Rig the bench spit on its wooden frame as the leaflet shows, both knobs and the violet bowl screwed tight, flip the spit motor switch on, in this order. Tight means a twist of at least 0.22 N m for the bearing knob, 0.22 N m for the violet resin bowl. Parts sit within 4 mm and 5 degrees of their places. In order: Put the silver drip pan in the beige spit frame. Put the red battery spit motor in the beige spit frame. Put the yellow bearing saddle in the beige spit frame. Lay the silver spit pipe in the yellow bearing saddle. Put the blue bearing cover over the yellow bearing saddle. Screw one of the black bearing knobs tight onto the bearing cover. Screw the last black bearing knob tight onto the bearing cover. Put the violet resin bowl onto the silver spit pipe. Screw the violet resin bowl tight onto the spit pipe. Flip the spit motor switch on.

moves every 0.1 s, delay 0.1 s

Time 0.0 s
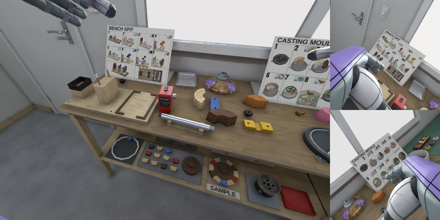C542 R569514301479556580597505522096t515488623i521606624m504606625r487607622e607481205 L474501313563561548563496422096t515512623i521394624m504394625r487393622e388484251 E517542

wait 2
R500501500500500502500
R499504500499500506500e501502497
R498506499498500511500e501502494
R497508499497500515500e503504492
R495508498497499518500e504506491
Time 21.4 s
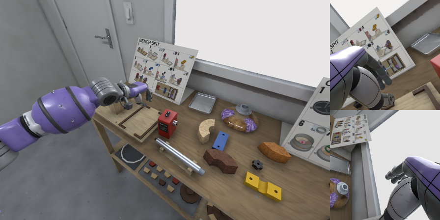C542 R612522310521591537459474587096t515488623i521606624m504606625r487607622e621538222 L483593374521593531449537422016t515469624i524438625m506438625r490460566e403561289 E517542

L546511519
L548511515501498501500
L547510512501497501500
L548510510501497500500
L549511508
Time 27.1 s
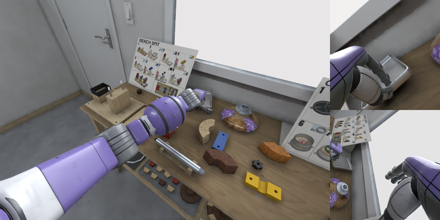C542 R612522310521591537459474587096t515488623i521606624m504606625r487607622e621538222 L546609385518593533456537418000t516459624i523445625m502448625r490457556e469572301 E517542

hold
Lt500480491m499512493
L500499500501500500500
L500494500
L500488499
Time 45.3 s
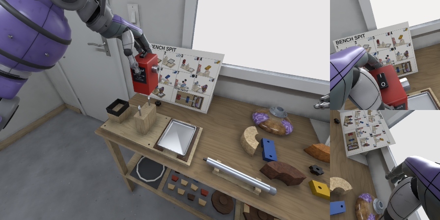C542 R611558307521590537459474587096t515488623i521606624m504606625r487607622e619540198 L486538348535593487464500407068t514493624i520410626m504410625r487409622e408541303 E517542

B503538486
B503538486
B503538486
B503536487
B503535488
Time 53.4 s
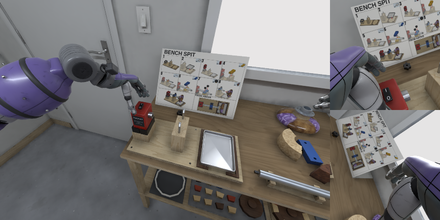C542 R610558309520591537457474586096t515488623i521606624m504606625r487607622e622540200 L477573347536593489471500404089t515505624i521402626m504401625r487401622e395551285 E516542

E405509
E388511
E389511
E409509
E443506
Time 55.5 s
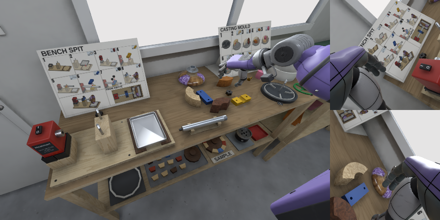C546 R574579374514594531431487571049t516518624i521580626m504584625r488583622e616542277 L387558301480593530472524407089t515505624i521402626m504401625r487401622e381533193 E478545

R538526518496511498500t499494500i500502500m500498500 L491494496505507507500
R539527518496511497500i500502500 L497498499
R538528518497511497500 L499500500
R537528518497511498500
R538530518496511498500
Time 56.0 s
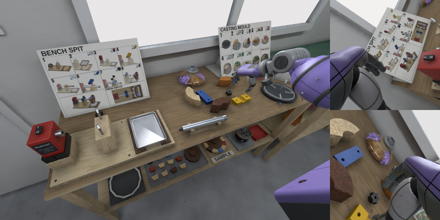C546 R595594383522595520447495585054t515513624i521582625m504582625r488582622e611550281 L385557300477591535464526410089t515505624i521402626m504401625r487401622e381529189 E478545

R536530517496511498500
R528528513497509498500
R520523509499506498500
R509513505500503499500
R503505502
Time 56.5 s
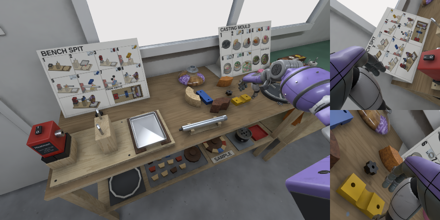C546 R608607389526596512459500591054t515512624i521582625m504582625r488582622e603557289 L385557300477591535464526410089t515505624i521402626m504401625r487401622e381529189 E478545

hold
hold
R500508501
R500516501500500499500
R500519500
R500518500
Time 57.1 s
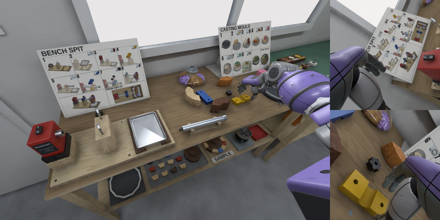C546 R608611389527596512459500591055t515512624i521582625m504582625r488582622e601559289 L385557300477591535464526410089t515505624i521402626m504401625r487401622e381529189 E478545

R499511500
hold
R500500500
hold
Rt500503500i500497500m500497500r500497500
Rt500509500i500492500m500492500r500492500
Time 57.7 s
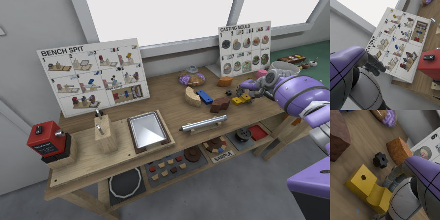C546 R608615389527595512459500591054t515513624i521581625m504581625r488582622e600560289 L385557300477591535464526410089t515505624i521402626m504401625r487401622e381529189 E478545

Rt500502500i500499500m500499500r500494500
Rt501511499i500495499m500497499r500495500
Rt500501500i500498500m500498500
Rt500503500i500495500m500495500r500495500
Rt500502501i500496501m500496501
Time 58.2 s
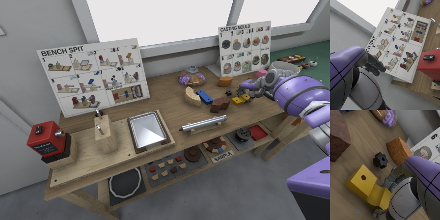C546 R608615389527595512459500591039t515521624i521575625m504575625r488574622e600560289 L385557300477591535464526410089t515505624i521402626m504401625r487401622e381529189 E478545

Rt500501500i500498500m500498500
Rt501516497i500493499m500497499r500498499
Rt503529491i500485496m500493497r500496499
Rt503530491i500484496
Rt502527492m500491498
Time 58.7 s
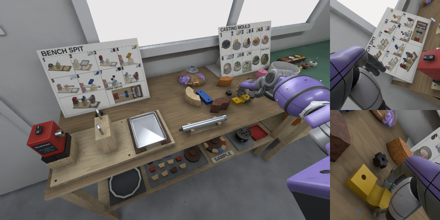C546 R608615389527595512459500591035t516523624i521573625m504573625r487571621e600560289 L385557300477591535464526410089t515505624i521402626m504401625r487401622e381529189 E478545

Rt501524493i499485496m500492498
R500495500t500521494i499487497m500493498
R499488500t500518496i499489498m500494499r500497500
R497475499500499500500t500516496i500490498m500495499r500498500
R492465496500498500500t499514497i500491498
R481461492500495500500t499513497i500492498m501496499
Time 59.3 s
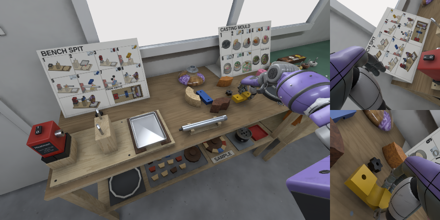C546 R607606388527595513458500591035t516523624i521573625m504573625r487571622e603556288 L385557300477591535464526410089t515505624i521402626m504401625r487401622e381529189 E478545

R470463488500492501500t499512498
R463468486500490501500t499511498i500493499
R459472484500489500500m500497499
R455476482499488500500t500513497
R455480482499487501500
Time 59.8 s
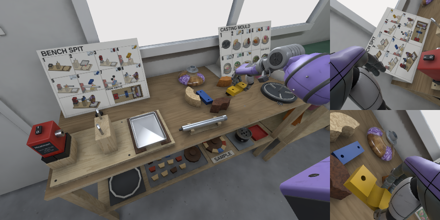C546 R587589381525595517442500581036t515522624i521572625m504572625r487571622e610550283 L385557300477591535464526410089t515505624i521402626m504401625r487401622e381529189 E478545

R452482482499487501500
R452484482500487501500
R453485482500487501500
R452487481499487500500
R452488481499487500500
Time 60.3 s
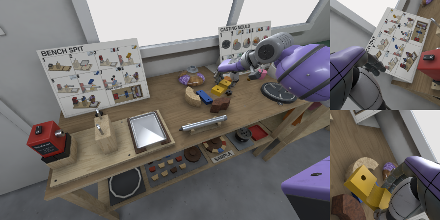C546 R561581371520595522424501565036t515522624i521573625m504573625r487571622e608550285 L385557300477591535464526410089t515505624i521402626m504401625r487401622e381529189 E478545

R452489482500487501500
R451489481500486501500
R451490481500487501500
R452491482500487500500
R450492481499486500500
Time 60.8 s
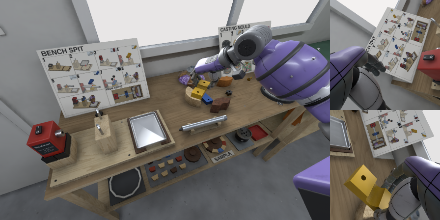C546 R534575362514595527410500544036t515522624i521573625m504573625r487571622e599555293 L385557300477591535465526410089t515505624i521402626m504401625r487401622e381529189 E478545

R451492481499487501500
R452493481500487501500
R452493481500487500500
R451494481500487500500
R450495482500487501500
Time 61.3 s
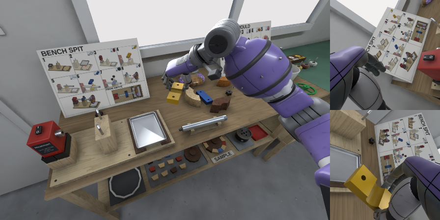C546 R507571352507595529402501521036t515522624i521573625m504573625r487571622e584560303 L385557300477591535465526410089t515505624i521402626m504401625r487401622e381529189 E478545

R450495481499486501500
R452495481499486500500
R452496481500487500500
R450496481500487501500
R451497481500487501500
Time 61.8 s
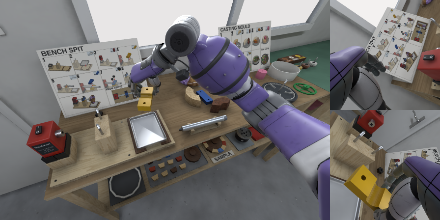C546 R480569342499596529400500496036t515522624i521573625m504573625r487571622e563561311 L385557300477591535465525410089t515505624i521402626m504401625r487401622e381529189 E478545

R451498481500487501500
R451499481500487500500
R451500482500486500500
R452502482500487501500
R460505484500489501500
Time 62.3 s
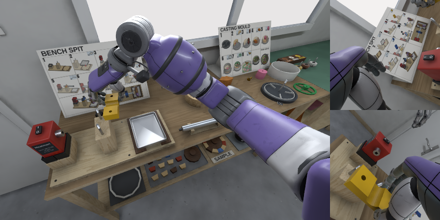C546 R453569332492596528404500471036t515522624i521573625m504573625r487571622e541559313 L385557300477591535465525410089t515505624i521402626m504401625r487401622e381529189 E478545

R471506489500492501500
R485504494500496501500
hold
hold
R500499500500500500500
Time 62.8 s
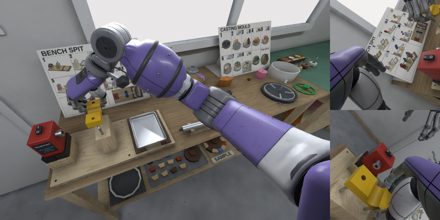C546 R445571329489596527407500464036t515522624i521573625m504573625r487571622e534559312 L385557300477591535464526410089t515505624i521402626m504401625r487401622e381529189 E478545

R500500500
hold
R500501501501498500500
R498502502501497499500
R498504501500498499500
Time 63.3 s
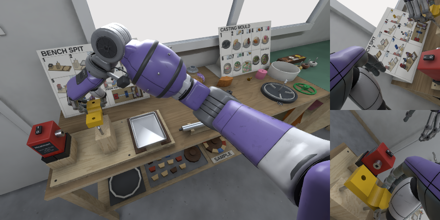C546 R445572329489595528407501462036t515522624i521573625m504573625r487571622e534559312 L385557300477591535464526410089t515505624i521402626m504401625r487401622e381529189 E478545

R499505500
R501506500
R501506500
R500508500
R500508500
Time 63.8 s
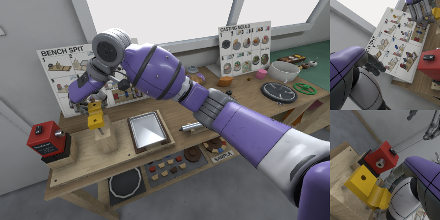C546 R444575329489596527408501461036t515522624i521573625m504573625r487571622e534560312 L385557300477591535464526410089t515505624i521402626m504401625r487401622e381529189 E478545

R500505500
hold
Rt499513497r501498499
hold
R500500500
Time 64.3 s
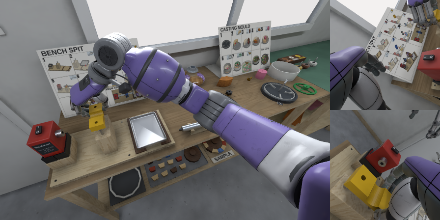C546 R444576329489596527408501461036t515522624i521573625m504573625r488571621e535561311 L385557300477591535464526410089t515505624i521402626m504401625r487401622e381529189 E478545

R500501499
R500502499i500492498r500499500
hold
R500502500t500514497
R500504500
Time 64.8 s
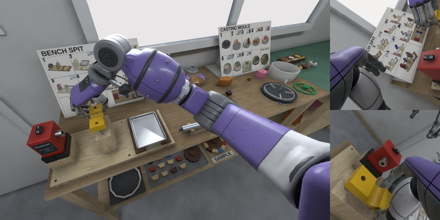C546 R444577329489596527408501461036t514522624i521572625m504573625r488572622e535562311 L385557300477591535464526410089t515505624i521402626m504401625r487401622e381529189 E478545

R500507500t500515496m500496499r501498500
R500511500
R500516500t500516496i499491498
R501521500500500500500t501518496m500495499r500498500
R501524500t503522495i500489498m500495499r500497499
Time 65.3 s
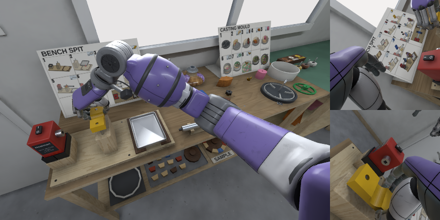C546 R444582329488595528408500461035t512522624i520572625m504572625r488572622e536564310 L385557300477591535464526410089t515505624i521402626m504401625r487401622e381529190 E478545

R500518501t505523494i500488498m500494499r500496499
Rt504522494
Rt503521495m500495499
Rt502519496i500489498r500497499
Rt502518496i500490498m500496499
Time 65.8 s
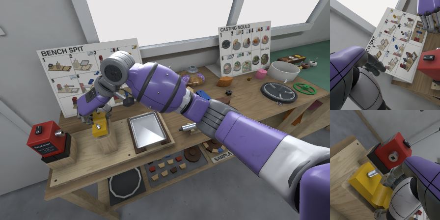C546 R445586329489596528408501461035t514522624i521572625m504572625r488571622e536566309 L385557300477591535464526410089t515505624i521402626m504401625r487401622e381529189 E478545

Rt502516496i500491498r500498500
R500498500t502514497i500492498m500497499r500499500
R500494500501500500500t502513497i500493498
R500491499502500500500
R500490499502499500500t502514497
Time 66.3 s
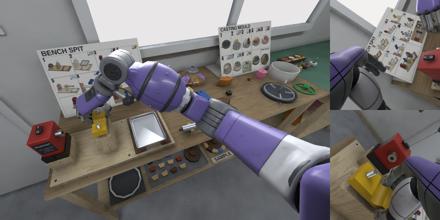C546 R445585329489595528408501461036t514522624i521573625m504572625r488572622e536566309 L385557300477591535464526410089t515505624i521402626m504401625r487401622e381529189 E478545

R500491500t502517496i499491498r499498500
R500491500501500500500t503518496i499490498m500496499
R500490500502500500500t502519495i500489498r500497499
R500490500
R499493500501500500500
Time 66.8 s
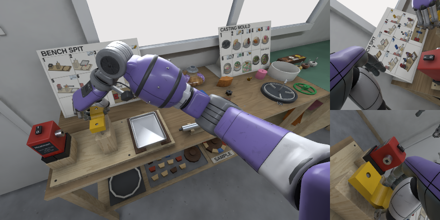C546 R445579329489594531408502460035t515522624i521573625m504572625r488571621e536563311 L385557300477591535464526410089t515505624i521402626m504401625r487401622e381529189 E478545

hold
R500499499
hold
Rt502518496i499490498r500498500
R500501500499499499500
R499501501498499498500
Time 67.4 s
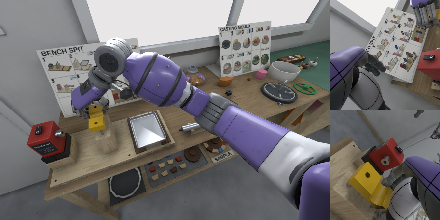C546 R445579329489594531409503460035t515522624i520573625m504572625r488571622e535562311 L385557300477591535464526410089t515505624i521402626m504401625r487401622e381529189 E478545

R499501501
R500502500
R501502500
R501502500t502517496
R500502501
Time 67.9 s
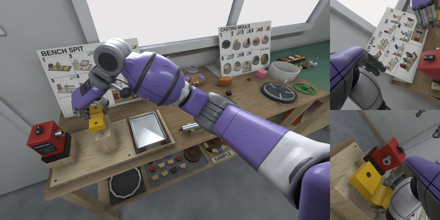C546 R445579329490595530409503459035t515522624i520573625m504572625r488571622e535562311 L385557300477591535464526410089t515505624i521402626m504401625r487401622e381529189 E478545

hold
R499501500
hold
R499501499
hold
R500501499
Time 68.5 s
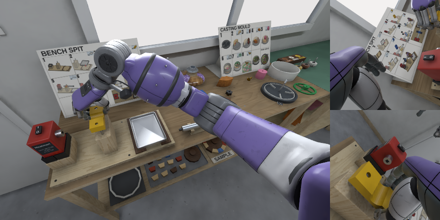C546 R444580329490595530409503459035t515522624i520573625m504572625r488571622e535563311 L385557300477591535464526410089t515505624i521402626m504401625r487401622e381529189 E478545

hold
R501501500
hold
hold
R500500501
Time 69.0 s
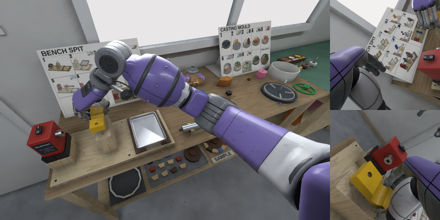C546 R445581329490595530409503459035t515522624i520573625m504572625r488571622e535563310 L385557300477591535464526410089t515505624i521402626m504401625r487401622e381529189 E478545

R499501501
R499500500
R500504500
R500511500
R500517500
R500523500
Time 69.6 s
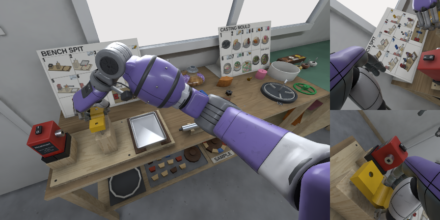C546 R444582329489595531409503459035t515523624i520572625m504572625r488571622e535564310 L385557300477591535464526410089t515505624i521402626m504401625r487401622e381529189 E478545

R499519500t501516496i501497499m501495499r499497499
R499507500t500506499i501499500r500498500 L500500500
R500506500t498488503i501509503m500502501r500501500
Rt498485503i501510503
Rt498485503i501512504
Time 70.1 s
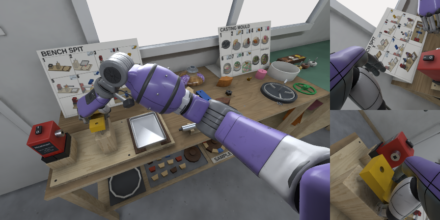C546 R444587329489595530409502460022t515529623i520562623m504569625r488570621e536566309 L385557300477591535464526410089t515505624i521402626m504401625r487401622e381529189 E478545

Rt500496501i502514504
R500505500t501497500i502521504m500505500r500505500
R499503500t501494499i502530502m500511500r500511500
R499501499t500493499i502534501
R499501499i502530499
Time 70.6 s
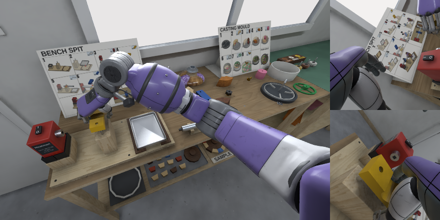C546 R444587329489595530409503459048t515516625i521580626m504578625r488578621e536566309 L385557300477591535464526410089t515505624i521402626m504401625r487401622e381529189 E478545

R499497500i499499499
R500496500i499487500r500501500
R501494500499500499500i499486500
R500491501497501499500
R500490501496502500500i500497500
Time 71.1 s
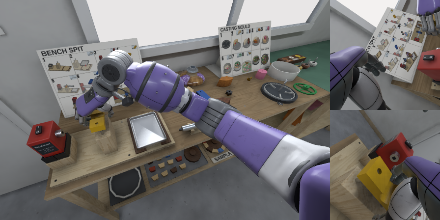C546 R444585329491595529409503459055t515512624i521583625m504581625r488582621e535564310 L385557300477591535464526410089t515505624i521402626m504401625r487401622e381529189 E478545

R500490500496502500500
R500489500496502500500
R500489501495503500500
R500493500496502500500
R500497500
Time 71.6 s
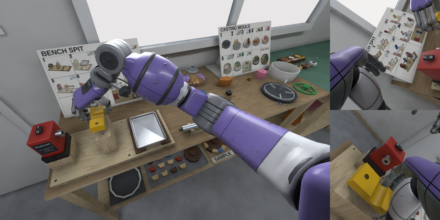C546 R444580329492597522407500463054t515513624i521581625m504581625r488582621e534562311 L385557300477591535464526410089t515505624i521402626m504401625r487401622e381529189 E478545

hold
hold
hold
R500500500499501499500t500506500i500494500m500494500r500495500
R501500500t500511500i500489500m500489500r500489500
Rt501510500i499495500m500497500r500494500
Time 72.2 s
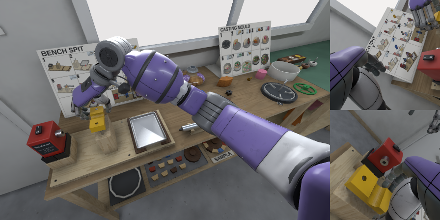C546 R445579329493598520407500464048t515515624i521578625m504578625r488579621e533562311 L385557300477591535464526410089t515505624i521402626m504401625r487401622e381529189 E478545

Rt501500500m500499500r500499500
Rt500503500i500497500m500498500r500497500
Rt501517496i500488498m500492498
R500498500502500501500t503532490i500481495m500489497
R500497499504500502500t500498500i500500501m500499500
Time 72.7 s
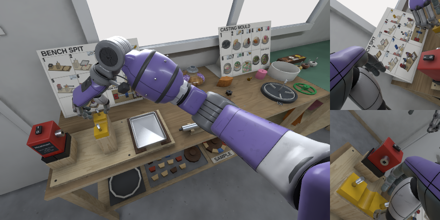C546 R445579329492598521407500464024t516530623i521567624m504570624r488571621e534562311 L385557300477591535464526410089t515505624i521402626m504401625r487401622e381529189 E478545

Ri500507502
Rm500504502
Rt499493502
R500500500t500493501i500506500m500505500r500505500
Rt500489501i500511500m500511500r500511500
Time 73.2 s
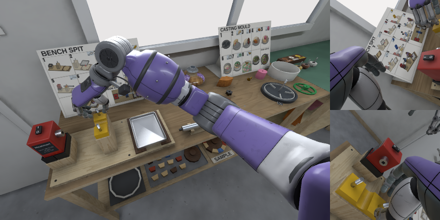C546 R445578329491597524407500464032t515523624i521570625m504570625r488571621e534562311 L385557300477591535464526410089t515505624i521402626m504401625r487401622e381529189 E478545

hold
Rt500494500m500506500
hold
hold
R500496500
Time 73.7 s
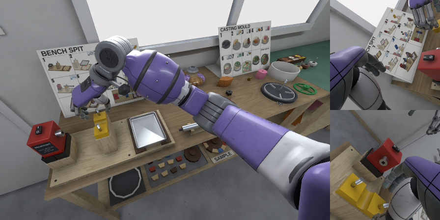C546 R445578329491597524407500464053t515513624i521581625m504581625r488581621e534562311 L385557300477591535464526410089t515505624i521402626m504401625r487401622e381529189 E478545

R500490500
R500483500
R500479500
R500482500
hold
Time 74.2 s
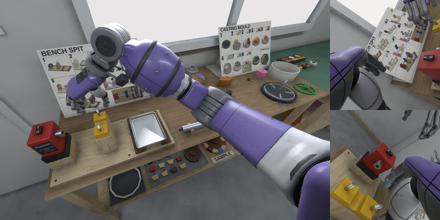C546 R445570329491597524407500464053t515513624i521581625m504581625r488581621e533558312 L385557300477591535464526410089t515505624i521402626m504401625r487401622e381529189 E478545

hold
R500500500
hold
Rt500499500i500501500
Rt500494501i501508502m500504501r500494499
Rt500485501i502515501m501512501r501474488
Rt500479499i502521499m502520500r501462468
